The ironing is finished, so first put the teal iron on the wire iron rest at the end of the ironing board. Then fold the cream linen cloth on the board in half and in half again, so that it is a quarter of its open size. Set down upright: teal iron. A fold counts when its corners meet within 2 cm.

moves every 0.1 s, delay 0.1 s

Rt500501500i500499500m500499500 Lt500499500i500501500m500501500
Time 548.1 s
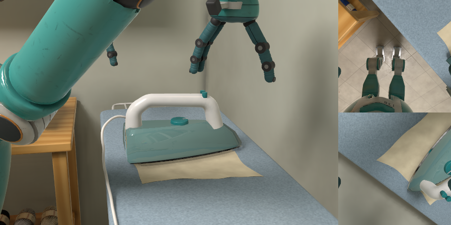C517 R528534435500600500418500557126t500425646i512574647m488574647e487491375 L448539511500600500583500444126t500575645i512426647m488426647e379495535

R499501499500498500500t500509500i500491500m500491500 L504500496501502499500t500491500i500509500m500509500
R498503497500494500500t500512500i500488500m500488500 L510500489502505497500t500488500i500512500m500512500
R496505495500489500500t500511499i500489499m500489499 L517500481503508495500t500489500i500511500m500511500
R494506494500486500500t500508499i500490499m500490499 L524500474505512493500t500492500i500511500m500511500
R494507493500484500500t500506500i500489500m500489500 L528500471505514492500t500494500i500511500m500511500
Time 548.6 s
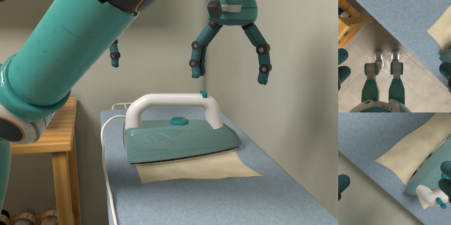C517 R527535434500600500412500547105t500438645i512560647m488560647e487492373 L454539505506600504577498437107t500562646i512439647m488439647e382494533

R493507492500482500500t500506500i500488500m500488500 L530500469505515491500t500494500i500511500m500511500
R493507492500482500500t500506500i500488500m500488500 L530500469506514491500t500494500i500511500m500511500
R493507492500482500500t500507500i500488500m500488500 L530500468506515491500t500493500i500511500m500511500
R493508492500482501500t500508500i500488500m500488500 L530501468506515491500t500492500i500511500m500511500
R493508493500482501500t500509500i500488500m500488500 L530501469506515491500t500492500i500511500m500511500e516498477
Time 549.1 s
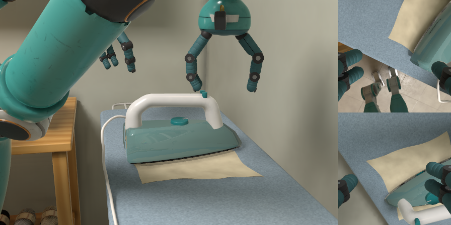C517 R523539430500600501401500515078t500448646i512543647m488543647e484495367 L470539488524597510556495417080t500553646i512456647m488456647e393494522

R493507493500483500500t500509500i500488500m500488500 L529500469505515491500t500491500i500511500m500511500
R493507493500484500500t500509500i500495500m500495500 L529500469505514491500t500491500i500505500m500505500
R494506494499486500500t500509500i500495500m500495500 L529500469505514491500t500491500i500505500m500505500
R496505495499489500500t500512500i500496500m500496500 L529501470506514491500t500489500
R498503497500494500500t500504500i500499500m500499500 L524501476505512492500t500497499i500505499m500505499
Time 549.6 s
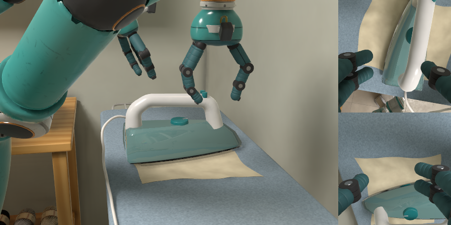C517 R520543426500600500401500485052t500462646i512531647m488531647e482496363 L487539471541590511530498405055t500539646i512467647m488467647e402495509

Rt500506499i500493499m500493499 L517500482503509494500t500489498i500510498m500510498
Rt500504500i500499500m500499500 L510499490501505497500t500496499i500503499m500503499
R500500500500500500500t500507499i500495499m500495499 L504500496501502499500t500489498i500505499m500505499
R500500500t500514497i500491498m500491498 Lt500502501i500495501m500495501
Rt500501500i500502500m500502500 Lt500503501
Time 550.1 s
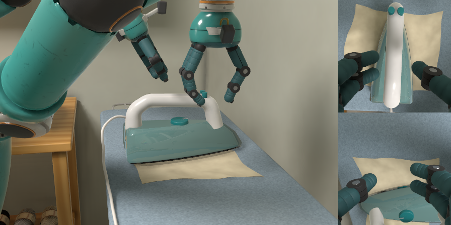C517 R519543426500600500402500481037t500471645i512525646m488525646e481497362 L494539464549587510519501402036t500527644i512474646m488474646e406496503

hold
L503506501
L508516503
L513524504499500500500
L515529504
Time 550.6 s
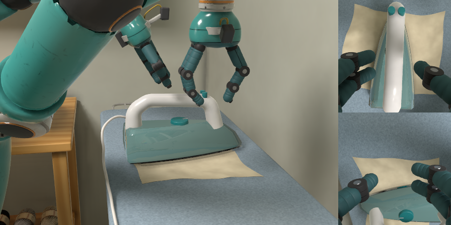C517 R519543426500600500402500481039t500471645i512528646m488528646e481497362 L496544465549587510519500402045t500532645i512470647m488470647e407498503

L515529503500500499500
L514527503
L513523503
L512521502
L508514501
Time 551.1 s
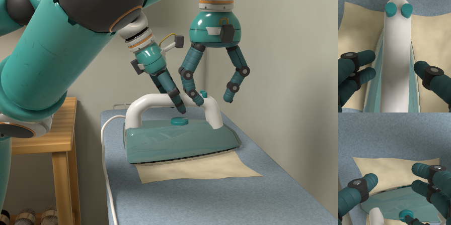C517 R519543426500600500402500481039t500471645i512528646m488528646e481497362 L504558466549587510519500402046t500532646i512469647m488469647e412507501

L504506501
hold
Lt500499500i500501500m500501500
Lt500491500i500509500m500509500
Lt500488500i500512500m500512500
Lt500488500i500512500m500512500
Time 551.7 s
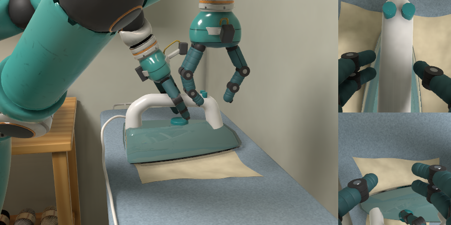C517 R519543426500600500402500481039t500471645i512528646m488528646e481497362 L506561467549586510519500402041t500530646i512472647m488472647e413510500

Lt500488500i500512500m500512500
Lt500496499i500503499m500503499
Lt500489496i500509497m500509497
Lt500498500i500501500m500501500
Lt500491497i500507498m500507498
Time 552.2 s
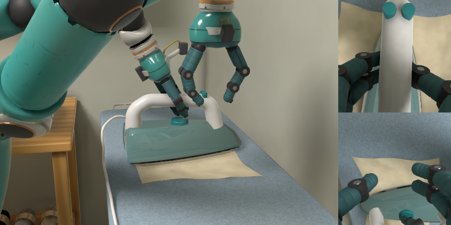C517 R519543426500600500402500481039t500471645i512528646m488528646e481497362 L506561467549586510519500402011t500514644i512486646m488486646e413510500

Lt500486494i500512496m500511496
Lt500490495i500508497m500508497
Lt500496499i500505499m500502500
Lt500499500i500506498
Lt500498500i500507498m500501501
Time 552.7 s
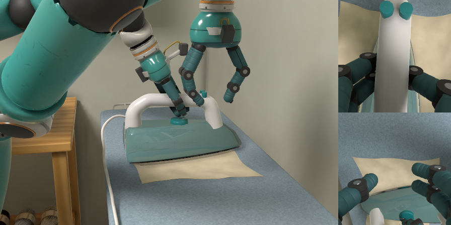C517 R519543426500600500402500481039t500471645i512528646m488528646e481497362 L506561466549587510520500402000t500506642i512490645m488495643e413510500

Li500506498m500501500
Lt500498500i500505498m500500501
Lt500499501i500504499m500499501
L500496501t500498500
L499487503t500492496i500509496m500504498
L499478507t500486493i500514494m500508496
L497472515t500484491i500517491m500510495
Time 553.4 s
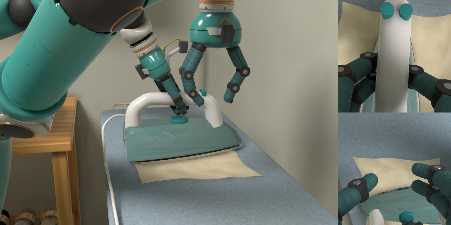C517 R520544426500600500402500481039t500471645i512528646m488528646e481497362 L505559467549587510519500402000t500507644i512489647m488496644e413510501

L493472524500499500500t500484491i500519490m500509495
L490481537500498500500i500519490m500509495
L488491549500498500500t500484491i500519491m500511495
L488498553500498500500m500510496
L488497553500497500500m500509496
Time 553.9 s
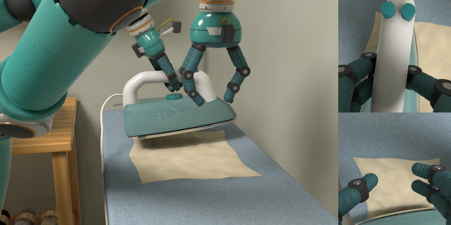C517 R519543426500600500402500481039t500471645i512528646m488528646e481497362 L502551486549587511522500402000t500505642i512491646m488499643e407506511

L488496551500497500500
L488496550500498500500m500510495
L488496551500498500500
L488496552500497500500e482502522
L488496552500497500500e482502520
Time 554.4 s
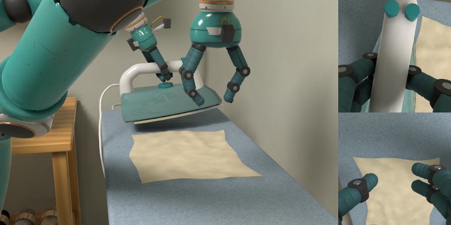C517 R519543426500600500402500481039t500471645i512528646m488528646e481497362 L496551515548587513527499404000t500504642i512493645m488498643e397508528

L488496550501498500500e484502517
L488496551501498500500e485505516
L488496551500497500500e487506514
L488496552500497500500e488506512
L488498551501497500500e491506510
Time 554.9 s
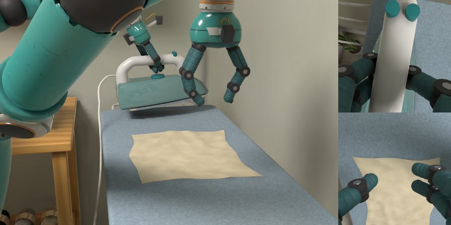C517 R519543426500600500402500481039t500471645i512528646m488528646e481497362 L490551544547587515532499405000t500504642i512493645m488498643e389511538

L489500547e492509509
L489503544e494509508
L489506542e496511507
L491507539e498511504
L492507532e501507502
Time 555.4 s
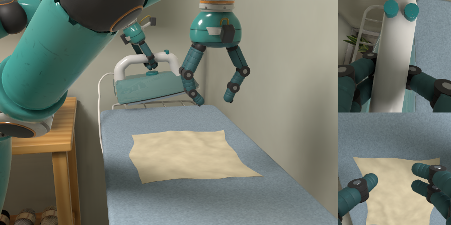C517 R519543426500600500402500481039t500471645i512528646m488528646e481497362 L485555570547587517534500406000t500504642i512493645m488498643e385517542

L494504522t500485493i500518491m500511495e500502500
L497500510e500501500
hold
hold
Lt500484492i500520490m500512494
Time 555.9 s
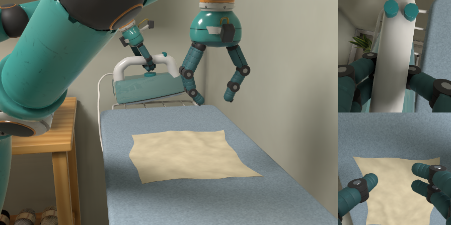C517 R519543426500600500402500481039t500471645i512528646m488528646e481496362 L483558578547587517534500406000t500504643i512492646m488499643e386519543

hold
hold
L498494499
L499493498
L499494498
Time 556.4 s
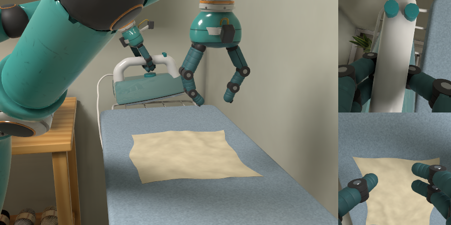C517 R519543426500600500402500481039t500471645i512528646m488528646e481496362 L483558578547587517534500406000t500504643i512493646m488499643e386520543

hold
hold
hold
hold
hold
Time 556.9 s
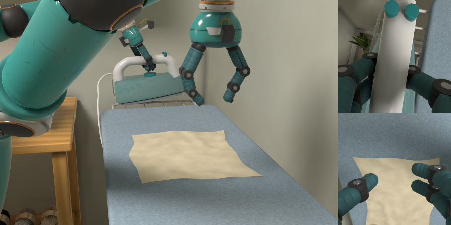C517 R519543426500600500402500481039t500471645i512528646m488528646e481496362 L483557578547587517534500406000t500504643i512493646m488499643e386519543

hold
hold
hold
hold
hold
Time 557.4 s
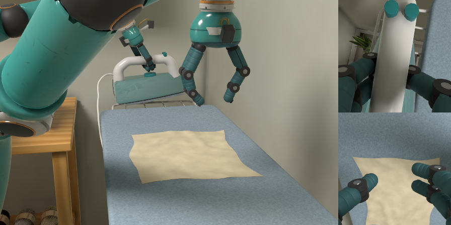C517 R519543426500600500402500481039t500471645i512528646m488528646e481496362 L483557578547587517534500406000t500504643i512493646m488499643e386519543

hold
L499500499500501502500
L499504499499503503500
L499510499499503503500
L499513499500502502500
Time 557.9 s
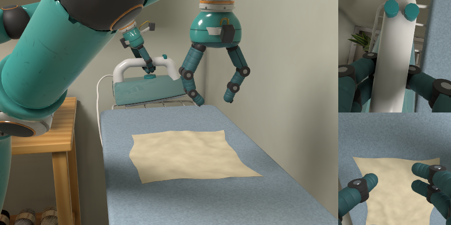C517 R519543426500600500402500481039t500471645i512528646m488528646e481496362 L483560578545588515532500405000t500504643i512493646m488499643e388520542

L498513499
L499509499
L498507499
L498508499500500501500i500520489m500513493
L497505500t500485492i500517491m500511495
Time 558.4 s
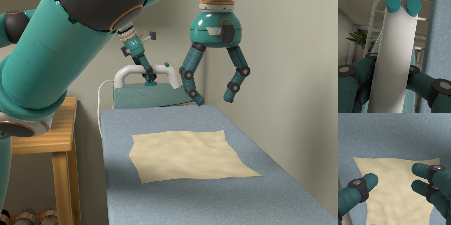C517 R519543426500600500402500481039t500471645i512528646m488528646e481496362 L483567577544589515531500405000t500503643i512497644m488499643e388524543

hold
hold
Lt500484491m500511494
hold
hold
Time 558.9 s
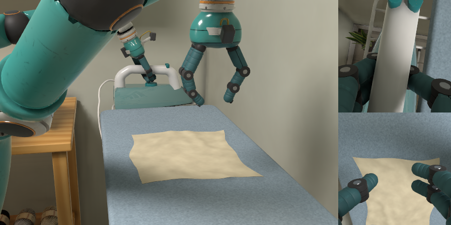C517 R519544426500600500402500481039t500471645i512528646m488528646e481496362 L483567578544589515531501405000t500503643i512497644m488499643e388524543

hold
hold
hold
L499505500t500490495i500509495m500507497
Lt500498499i500502499m500501499
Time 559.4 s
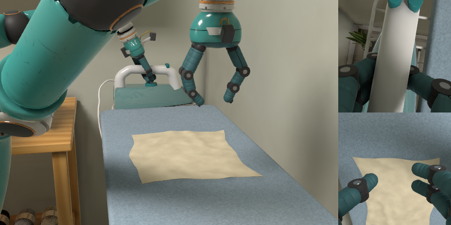C517 R519543426500600500402500481039t500471645i512528646m488528646e481496362 L483567578544589515531501405000t500503643i512497644m488499643e388524543

L499505499t500501500i500499500m500499500
Lt500502500i500498500m500497500
L499505500t500503500i500497500m500496501
Lt500507500i500494500m500492501
Lt500516501i500485501m500481503
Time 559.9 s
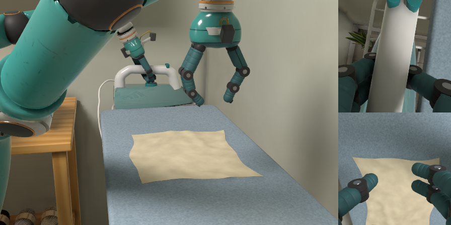C517 R519543426500600500402500481039t500471645i512528646m488528646e481496362 L483567577544589515530501405000t500506644i512494645m488498643e388524543

Lt500518502i500479502m500473504
Lt500517502m500470504
Lt500511501i500489501m500469503
Lm500474501
Lm500497501
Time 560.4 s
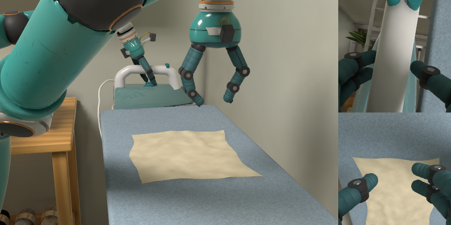C517 R519543426500600500402500481039t500471645i512528646m488528646e481496362 L483568577543589515531501405044t500529646i512473647m488463646e388524543

Lm500509500
Lm500513501
Lm500508500
Lm500504500
hold
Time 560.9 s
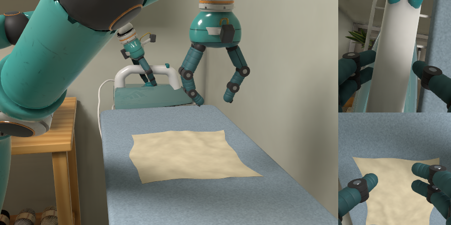C517 R519543426500600500402500481039t500471645i512528646m488528646e481496362 L483568577543589514531501405042t500530646i512471647m488470647e388525543

hold
hold
L500501500
L500502500
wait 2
L496491499m500501500
L491481497
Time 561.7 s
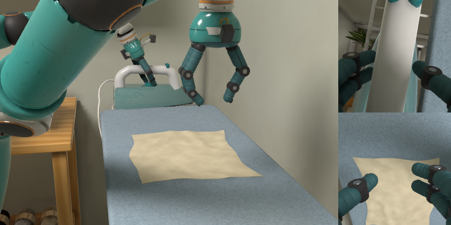C517 R519543426500600500402500481039t500471645i512528646m488528646e481496362 L483569577543589515530501405042t500530646i512471647m488470647e388525543

L487472496
L485469493499500500500t500499500i500501500m500501500
L488469488498497500500
L494474483496492501500
L501481475495488501500m500503499
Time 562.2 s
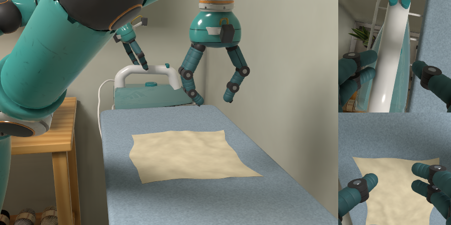C517 R519543426500600500402500481039t500471645i512528646m488528646e481496362 L476553573543589515534499406042t500529646i512472647m488469647e381517546

L507487470494485501500m500504499
L509490469493484501500
L509490469492484501500m500501500
L509490469493483501500
L509490469493483501500
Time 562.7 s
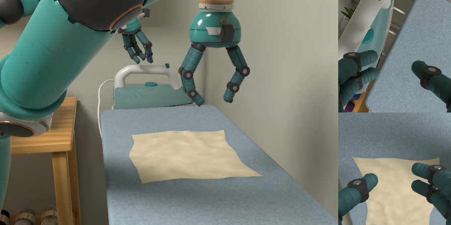C517 R519543426500600500402500481039t500471645i512528646m488528646e481496362 L479546557537592515559489420040t500529646i512472647m488472646e385510540

L509491469493484500500
L509492469493484500500
L508493469493483501500
L509495469493483501500
L509496470493484501500
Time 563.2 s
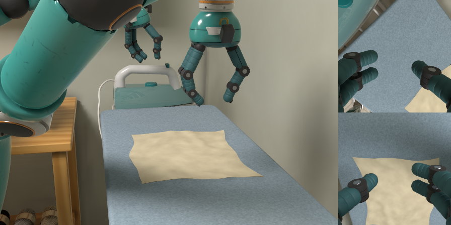C517 R519543426500600500402500481039t500471645i512528646m488528646e481496362 L484542540531594513581481445040t500529646i512472647m488472646e392505532

L509498469493484501500
L509499469493483501500
L509500469493483500500
L509501469494484500500
L509502470493484501500
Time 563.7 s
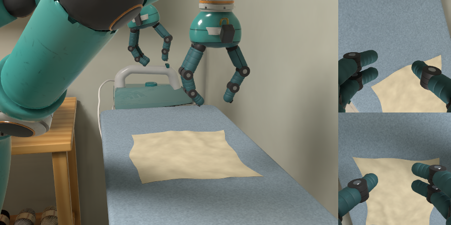C517 R519543426500600500402500481039t500471645i512528646m488528646e481496362 L489541523526596510594477475040t500529646i512472647m488472646e400504521

L509503469493484501500
L509503469493484501500
L508502470493484500500
L508502472494485500500
L506501479495488500500
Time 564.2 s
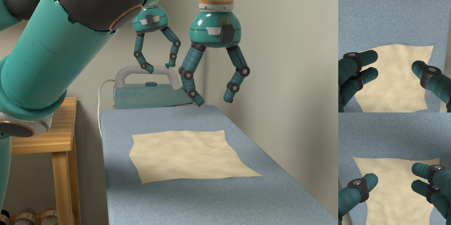C517 R519543426500600500402500481039t500471645i512528646m488528646e481496362 L493543506523597505597477508040t500529646i512472647m488472646e407505510

L504501484496492501500
L502501492498496500500
L501501498500499500500
hold
hold
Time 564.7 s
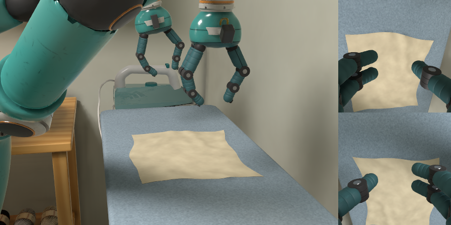C517 R519543426500600500402500481039t500471645i512528646m488528646e481496362 L495543501522598503596478519040t500529646i512472647m488472646e410505505

R500510504 L503509499
R499521509 L507520498500500499500
R498532514 L511532496500501499500
R497539518e513508508 L513539496500501499500
R497543519500501500500e517510510 L514543495500501499500e508521497
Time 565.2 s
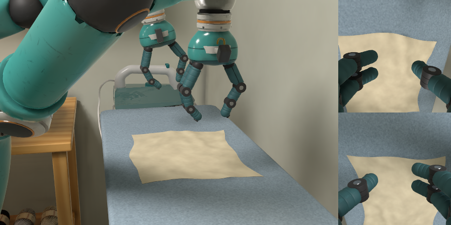C517 R519554431500600500402500481039t500471645i512528646m488528646e483497363 L498554499522597503596478518040t500529646i512472647m488472646e412509505

R497543519 L515542496500501498500
R497541518 L514539496
R497539517 L512538496500500499500
R498531512 L509528497
R499522507500501500500 L505519498501500499500
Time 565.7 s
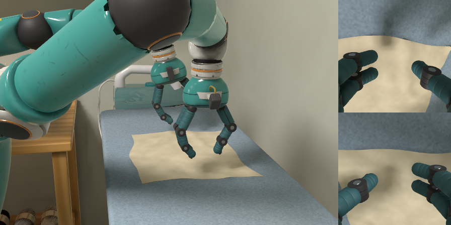C517 R517576440500600500402500482039t500471645i512528646m488528646e493502370 L506575497524597502595476517040t500529646i512472647m488472646e416522501

R500515504 L502514499
R500513502 L500513500
R500513500 L500513500
R500512500 L500511500
R500507500 L500508500
